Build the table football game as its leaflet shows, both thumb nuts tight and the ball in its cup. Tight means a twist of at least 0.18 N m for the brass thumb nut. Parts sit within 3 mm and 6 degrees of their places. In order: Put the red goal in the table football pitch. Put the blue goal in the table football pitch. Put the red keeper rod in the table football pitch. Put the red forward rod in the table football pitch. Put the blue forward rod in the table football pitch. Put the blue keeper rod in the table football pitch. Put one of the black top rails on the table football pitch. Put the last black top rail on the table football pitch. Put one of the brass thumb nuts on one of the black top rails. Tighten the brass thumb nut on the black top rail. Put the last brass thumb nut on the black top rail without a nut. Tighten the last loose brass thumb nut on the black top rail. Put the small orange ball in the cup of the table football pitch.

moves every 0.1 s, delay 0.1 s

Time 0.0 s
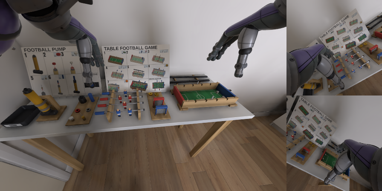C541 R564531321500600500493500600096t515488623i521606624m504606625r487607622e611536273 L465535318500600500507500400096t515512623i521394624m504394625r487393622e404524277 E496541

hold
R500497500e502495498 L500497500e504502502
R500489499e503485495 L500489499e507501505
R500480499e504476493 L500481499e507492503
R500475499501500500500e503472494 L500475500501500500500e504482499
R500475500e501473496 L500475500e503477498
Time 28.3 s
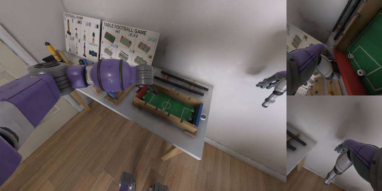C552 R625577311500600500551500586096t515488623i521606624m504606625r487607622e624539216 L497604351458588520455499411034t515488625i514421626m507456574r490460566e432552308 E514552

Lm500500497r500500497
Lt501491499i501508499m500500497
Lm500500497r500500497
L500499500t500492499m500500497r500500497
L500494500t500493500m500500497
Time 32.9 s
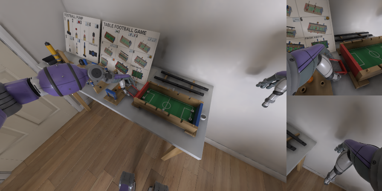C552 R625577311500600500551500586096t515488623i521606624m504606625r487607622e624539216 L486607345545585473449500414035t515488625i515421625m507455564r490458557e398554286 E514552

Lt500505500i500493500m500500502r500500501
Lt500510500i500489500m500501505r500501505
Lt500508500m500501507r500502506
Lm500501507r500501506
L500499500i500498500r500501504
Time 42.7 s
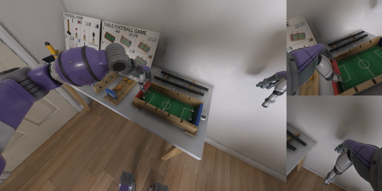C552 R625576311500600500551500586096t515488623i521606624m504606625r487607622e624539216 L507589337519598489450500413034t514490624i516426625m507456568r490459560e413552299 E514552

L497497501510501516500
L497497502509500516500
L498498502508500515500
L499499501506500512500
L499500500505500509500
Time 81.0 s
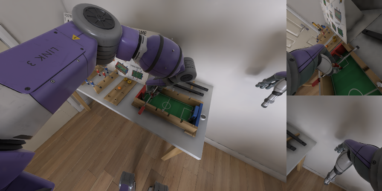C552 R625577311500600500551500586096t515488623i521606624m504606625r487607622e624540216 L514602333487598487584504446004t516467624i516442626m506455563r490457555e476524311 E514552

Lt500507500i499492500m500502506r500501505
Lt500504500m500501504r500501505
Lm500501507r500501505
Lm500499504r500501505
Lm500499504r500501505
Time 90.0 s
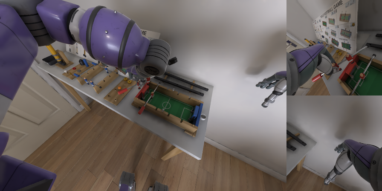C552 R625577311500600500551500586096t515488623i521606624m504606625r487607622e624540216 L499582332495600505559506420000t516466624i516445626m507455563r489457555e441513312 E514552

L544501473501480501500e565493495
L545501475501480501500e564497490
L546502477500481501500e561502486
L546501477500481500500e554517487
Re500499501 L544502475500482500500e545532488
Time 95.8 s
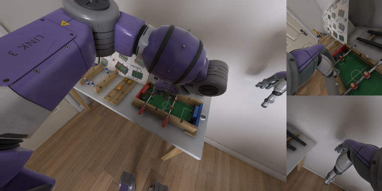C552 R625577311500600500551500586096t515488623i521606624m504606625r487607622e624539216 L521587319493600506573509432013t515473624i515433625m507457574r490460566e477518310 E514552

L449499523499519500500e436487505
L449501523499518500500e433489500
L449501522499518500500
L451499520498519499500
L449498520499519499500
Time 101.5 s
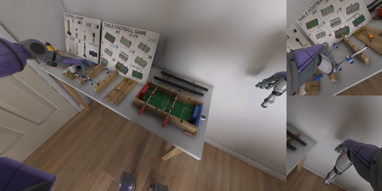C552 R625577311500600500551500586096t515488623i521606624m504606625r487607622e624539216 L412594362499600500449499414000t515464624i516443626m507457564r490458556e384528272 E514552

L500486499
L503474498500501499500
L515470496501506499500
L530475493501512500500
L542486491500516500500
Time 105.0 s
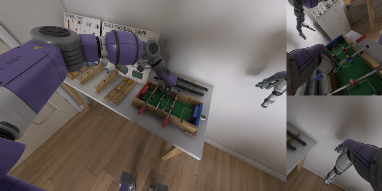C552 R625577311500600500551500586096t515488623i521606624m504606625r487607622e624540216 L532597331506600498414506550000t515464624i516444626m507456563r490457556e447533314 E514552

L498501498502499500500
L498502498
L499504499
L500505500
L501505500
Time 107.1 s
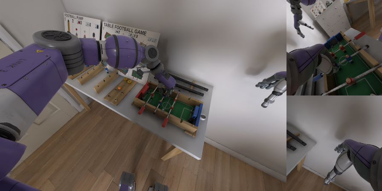C552 R625577311500600500551500586096t515488623i521606624m504606625r487607622e624540216 L531602331506600500413505549002t515465624i516442626m507456563r490457556e447535314 E514552

Lt500502500i500498500
Lt500506500i499493500m500500502r500501502
Lt500507500i499492499m500502504r500501505
Lt500505500m500501507r500503506
Li500497500m499500504r500502506
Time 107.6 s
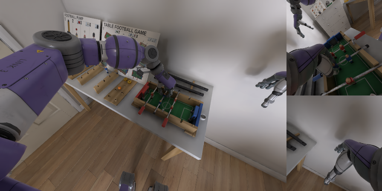C552 R625577311500600500551500586096t515488623i521606624m504606625r487607622e624540216 L531602331506600500413505549011t515472624i515435625m507457566r490458559e447535314 E514552

L500498500m499500503r500501505
L501488500m500500502r500500504
L500475500500499500500m500500502e497484501
L493466504500496500500m500500502e487478499
L483465510500492500500m500500502e479475497
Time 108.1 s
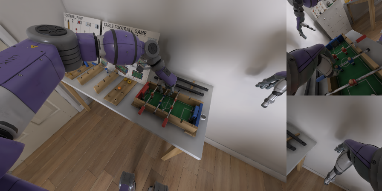C552 R625577311500600500551500586096t515488623i521606624m504606625r487607622e624539216 L531595331506600500413505548013t515473624i515433626m506457571r490460566e446532314 E514552

L471478516500487501500m500500502
L462492521500483501500m500500502
L458501524499481501500
L459500526500481500500m500499502
L460499526500482501500e471495489
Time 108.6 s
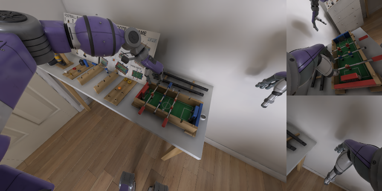C552 R625577311500600500551500586096t515488623i521606624m504606625r487607622e624540216 L514588341505600501403504523013t515473624i515433626m506457573r490460566e431525311 E514552

L458499526500482501500e474492489
L458499525500481501500
L460500525500481501500
L461500525499481501500
L462499526500482500500
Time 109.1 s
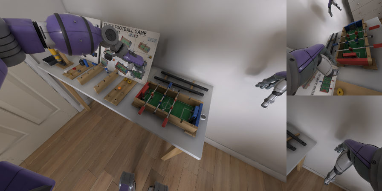C552 R625577311500600500551500586096t515488623i521606624m504606625r487607622e624540216 L493587355503600502401503489013t515473624i515433626m507456574r490460566e417523305 E514552

Re500500501 L462499526500482500500e486496491
L463500524500482501500
L461500526499481501500
L462501525499481501500
L461501525500481501500
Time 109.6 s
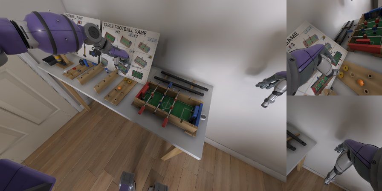C552 R625577311500600500551500586096t515488623i521606624m504606625r487607622e624539216 L472587368502600501410502456013t515473624i515433626m507456574r490460566e409522301 E514552

L462500524500482501500e494497495
L462501525500482501500e498497498
L462501527500481500500e501499501
L462502527499481500500
L462502524499482501500
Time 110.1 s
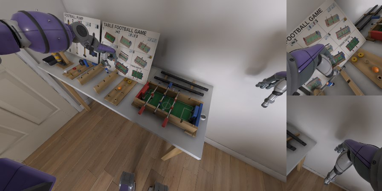C552 R625577311500600500551500586096t515488623i521606624m504606625r487607622e624539216 L452588382501600501430501429013t515473624i515433626m507456574r490460566e407522299 E514552

L465506522500483501500
L470511519500485501500
L483514512500491500500
L493514506501496500500
L498509502
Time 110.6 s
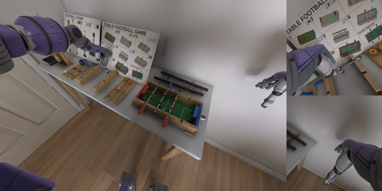C552 R625577311500600500551500586096t515488623i521606624m504606625r487607622e624539216 L438592391501600499449500414013t515473624i515433626m507456574r490460566e410525301 E514552

hold
hold
L499509500
L499517500
L499520500e505507504
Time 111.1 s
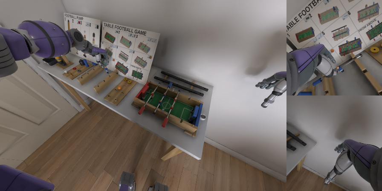C552 R625577311500600500551500586096t515488623i521606624m504606625r487607622e624539216 L437596391500600500449500414013t515473624i515433626m507456574r490460566e410527302 E514552

L500517500e505505504
L501509500e502504502
hold
hold
Lt500498500i500503500
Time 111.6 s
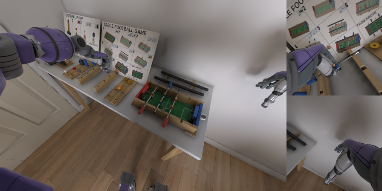C552 R625577311500600500551500586096t515488623i521606624m504606625r487607622e624539216 L438602391500600500449501414013t515473624i515433626m507456574r490460566e412530303 E514552

Lt500496500i500505500
Lt500496500i500506500
Lt500496500i500506500
Lt500496500i500506500
Lt500496500i501506500
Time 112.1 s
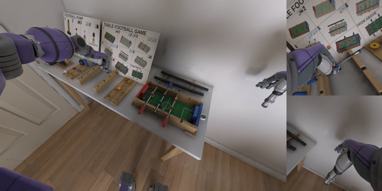C552 R625577311500600500551500586096t515488623i521606624m504606625r487607622e624539216 L438602391500600500449501414005t515468624i515440626m507456575r490460566e412530303 E514552

Lt500496500i501506500
Lt500496500
Lt500496499i501507498m500500499
Lt501490496i502512495m500500497r500500497
Lt502485494i503517492
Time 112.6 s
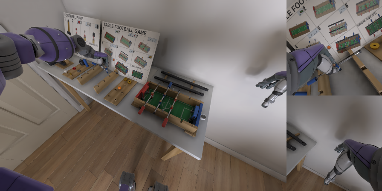C552 R625577311500600500551500586096t515488623i521606624m504606625r487607622e624539216 L438601391500600500449501414001t515466625i516444626m507456574r490460566e412530303 E514552

Li503516493m500500497r500500497
Lt502484495i503516494m500500497r500500497
L500496500m500500497
L500492501t501485495m500500497r500500497
L500488500
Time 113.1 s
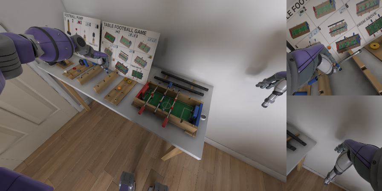C552 R625577311500600500551500586096t515488623i521606624m504606625r487607622e624539216 L438601391500600500449501414000t516465624i518444626m507456569r490460561e412530303 E514552

L500486499i501517493m500500497r500499497
L500486499
L500487500
L500492500m500500497r500499498
hold
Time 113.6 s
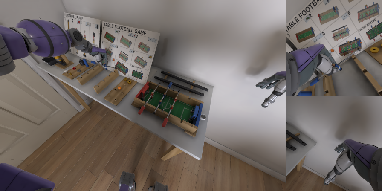C552 R625577311500600500551500586096t515488623i521606624m504606625r487607622e624539216 L437594391500600501449501414000t515465624i516445626m507456566r490459557e410526302 E514552

hold
hold
L500486500
L502472497500501501500
L513469486500505501500
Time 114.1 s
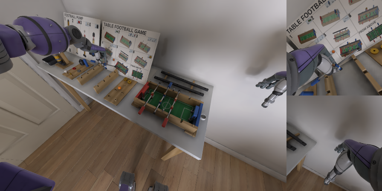C552 R625577311500600500551500586096t515488623i521606624m504606625r487607622e624539216 L438590391500600501449501414000t515465624i516445626m507456563r490458556e410525301 E514552

L524476474500510501500e486481487
L532486465500514500500e484485485
L535494461500516500500e486490487
L536500461500517500500e487499488
L537501462500517500500e490503491
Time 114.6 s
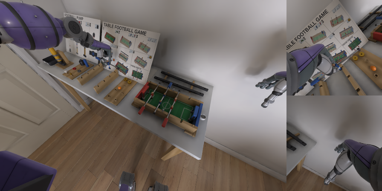C552 R625577311500600500551500586096t515488623i521606624m504606625r487607622e624539216 L452582376499600502432501427000t515465624i516445626m507456563r490458556e403517295 E514552

L538501461500517500500
L540499461501517500500
L541499460501518500500
L542500459500518500500
L543501462500518500500e509494507
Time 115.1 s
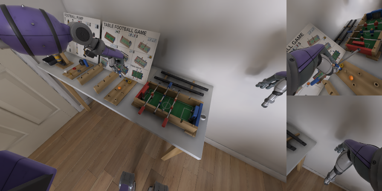C552 R625577311500600500551500586096t515488623i521606624m504606625r487607622e624539216 L472582355499600504413501451000t515465624i516445626m507456563r490458556e399518292 E514552

L544501466500518500500
L545500468501518500500
L546499467501518500500
L546498468501517500500e524495517
L547498470500517499500e528494518
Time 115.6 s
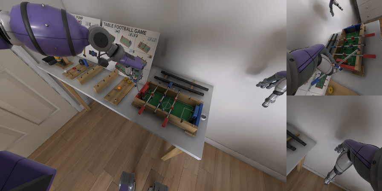C552 R625576311500600500551500586096t515488623i521606624m504606625r487607622e624539216 L495581337500600506402501482000t515465624i516445626m507456563r490458556e407515298 E514552

L550499473500518499500e534496520
L549501476501518500500e538499520
L551501477501518499500e540502519
L550501479501517499500e542504517
L550502479501517499500e544507515
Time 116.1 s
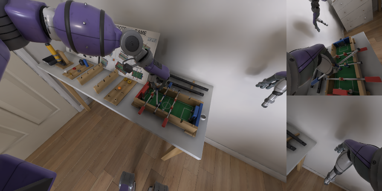C552 R625577311500600500551500586096t515488623i521606624m504606625r487607622e624539216 L521581323502600506401502514000t515465624i516445626m507456563r490458556e425513308 E514552

L551502479501517499500e547509513
L552503479501518499500e549512510
L549502481501517499500e547512506
L541508483501514499500e542514503
L534514486501511499500
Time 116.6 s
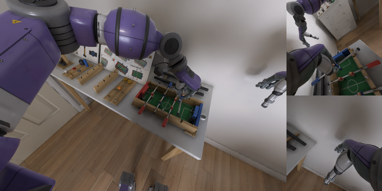C552 R625577311500600500551500586096t515488623i521606624m504606625r487607622e624539216 L548583312505600507410502544000t515465624i516445626m507456563r490458556e451519314 E514552

L519523493500506499500
L507529498
L501526500
L500520500
L500511500
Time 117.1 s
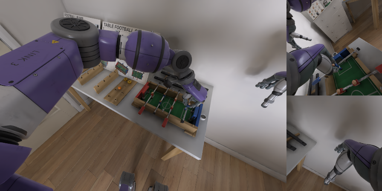C552 R625577311500600500551500586096t515488623i521606624m504606625r487607622e624539216 L555595310507600506414503551000t515465624i516445626m507456563r490458556e462529314 E514552

hold
hold
Lt503485495m500499499r500499500
L500500500501500499500
L498500499503499497500e496495501
L497500498505499495500
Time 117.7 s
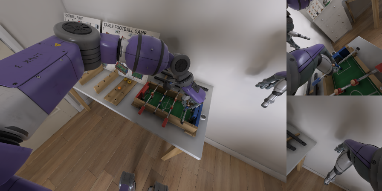C552 R625577311500600500551500586096t515488623i521606624m504606625r487607622e624539216 L555597310507600507414503551000t516465624i516445626m507455563r490457556e462531314 E514552

L497500497504499494500
L498501497503499495500
L498504499
L499505499
L500506500
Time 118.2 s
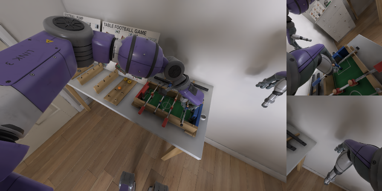C552 R625577311500600500551500586096t515488623i521606624m504606625r487607622e624539216 L554598309515598513413506549000t516465624i516445626m507455563r490457556e457529314 E514552

L501506500
L500506500
L499506500
L499506500
L499505500
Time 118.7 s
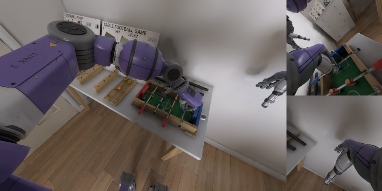C552 R625577311500600500551500586096t515488623i521606624m504606625r487607622e624539216 L554601309515598513413506550000t516465624i516445626m507455563r490457556e458531314 E514552

L499503500
L500500500
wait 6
Rr500498500
Ri501500500m501500500r500475500
Ri502500500m502500500r501445484
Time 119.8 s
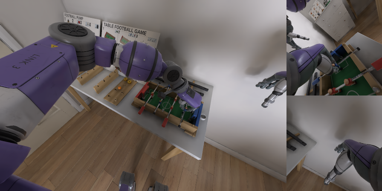C552 R625577311500600500551500586096t515488623i521606624m504606625r487606622e624539216 L554602309514598513413506550000t515465624i516445626m507455563r490457556e458531314 E514552

Rr502440459
Ri502500500r502461446
Rr502488463
Rr501498483
Rr500500495
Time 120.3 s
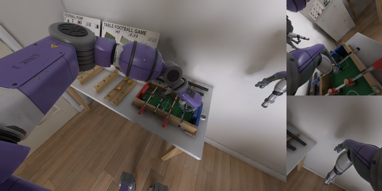C552 R625577311500600500551500586096t515488623i524605624m506606625r490541571e624539216 L554602309514598513413506550000t515465624i516445626m507455563r490457556e458531314 E514552

hold
L500500501
L501500502
hold
L500501501t502489497i502512496
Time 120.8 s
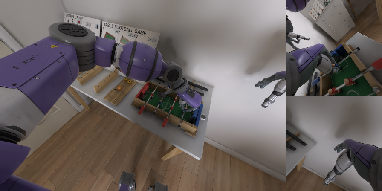C552 R625577311500600500551500586096t515488623i524605624m506606625r490541566e624539216 L554602309514598513413506550000t516465624i516445626m507455563r490457556e458532314 E514552

Lt500497499i500503499
Lt500501500i500499500
Lt500501500i500499500
Lt500502500i500498500
Lt501502500i500498500
Lt500507500i499492499m500500502r500501502
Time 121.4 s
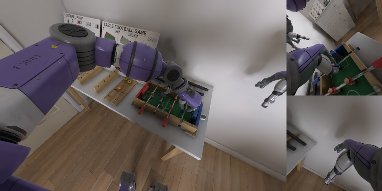C552 R625577311500600500551500586096t515488623i524605624m506606625r490541566e624539216 L554602309514598513413506550004t515467624i516442626m507455563r490457556e458532314 E514552

Lt500507500i499491499m500501505r500501505
Lt499504500m500503506r500503506
Lt500501500m500500505r500502506
L500496500i500499500m499499504r500501505
L501484501m499499504
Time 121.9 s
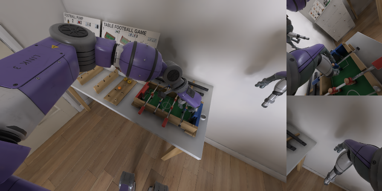C552 R625577311500600500551500586096t515488623i524605624m506606625r490541566e624539216 L554602309514598513413506550014t515473624i515433625m507456569r490460563e458532314 E514552

L499471502i500501500m500500502r500500502
L491463504499496501500m500500502e488475500
L481463507499492501500m500500502r500500501e480470499
L471476513499487501500e469473497
L464491518498484502500m500500502e466479496
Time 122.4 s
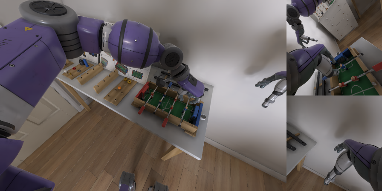C552 R625577311500600500551500586096t515488623i524605624m506606625r490541566e624539216 L549586312513598513410506542013t515473624i515433625m506456573r490460566e452522314 E514552

L460498520497482502500
L458499520497481502500m500500501
L457498518497481502500
R498500501t500503501i500498501m500497500 L457498517498482501500e466488488
R489502508t500505501i500495501 L457499518498482501500e465489486
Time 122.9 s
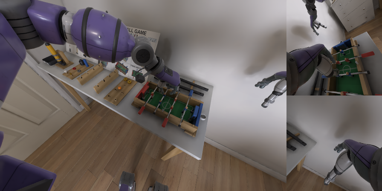C552 R625577311500600500551500586096t515488623i524605624m506606625r490541566e624539216 L527585322506599512401505510013t515473624i515433625m506456574r490460566e434514311 E514552

R478504515t500514504i499490503m500493501r500500497 L457498519497482501500e467492485
R467506522t500503500i500495500m500496500r500499500 L457499519497482502500
R460507526t500504500i500497500m500493500 L456498520497481501500
R455506529i500497499m500496500 L457497520497481501500e465509482
R455505530t500506500i500497498m500493500 L459497521497482501500
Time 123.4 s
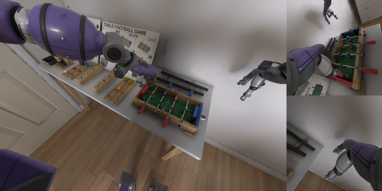C552 R610580321500600500551500586085t515497625i523595627m506598625r490540566e621545227 L504584332501600508403503477013t515473624i515433625m506456574r490460566e415511303 E514552

R455506530t500504500r500501500 L459498521497482501500
R456508528t500506500i500494499m500493500 L460498519498482500500
R454508528t500510500i500490500m501490500e477509539 L459499520498481500500e476511481
R453507527t500508500i500496500m500496499r500500499 L459499520497482500500
R455506527t501523498i500490499m500489498r500500497 L462499518497483500500
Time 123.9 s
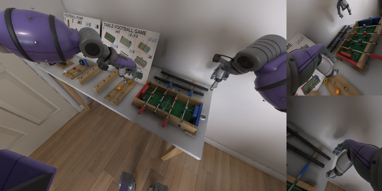C552 R586583336500600500551500586065t515507625i523586626m506587626r490541566e611553249 L483583342499600503416501446013t515473624i515433625m506456574r490460566e401516293 E514552

R457506527t500500499i500498500m500497500r501500500 L469498514498486500500
R459506528t500502500i500493500m500492501r500500501 L477498510499490500500
R460508528t499501500i500491500m500490501 L484499507500493500500
R462513525t500511500i500488500m500488500e470502525 L492500504
R466520521i500489500m500493500 L498500501500499500500
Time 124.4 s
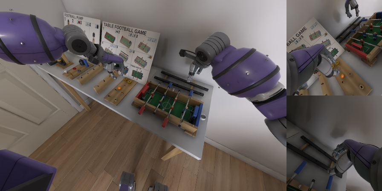C552 R564587351500600499551501586044t515516624i523575625m506575626r490540566e595556267 L470582348500600500429500430013t515473624i515433625m506456574r490460566e394519287 E514552

R479528513t500503500i500495500m500495500
R491533507t500502500i500497500m500497500
R498529502t500502500
R500520501i500498499m500498499
R500509500t501515496i499492498m500492497r500500498
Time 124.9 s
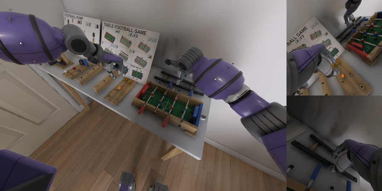C552 R556601356500600499551501586028t515524624i523567625m506568625r490540566e585561272 L470582348500600500429500430013t515473624i515433625m506456574r490460566e394519287 E514552

R500503500t500502500i500499500m500499500r501500500
Rt500510498i500496499m500495499r500500498
Rt499494502i501505501m500504502r500500501
R500502500
R500509503
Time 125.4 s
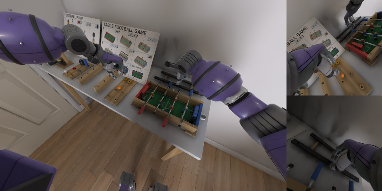C552 R556602356500600500551500586018t515531623i523565625m506564625r490540565e585562271 L470582348500600500429500430013t515473624i515433625m506456574r490460566e394519287 E514552

R500516505m500502500
R500517504
R500513502
R500507500
hold
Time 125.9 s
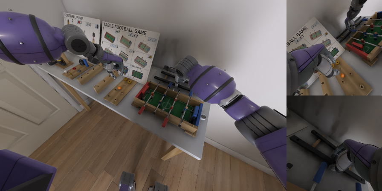C552 R556609358500600500551500586026t515527624i524567625m506567625r490540566e583564271 L470582348500600500429500430013t515473624i515433625m506456574r490460566e394519287 E514552

hold
Rt500504500i500497500m500497500
Rt500506500i500496500m500495500
Ri500496500
Rt500505500i500496500m500495500
Rt500504500i500496500m500495500
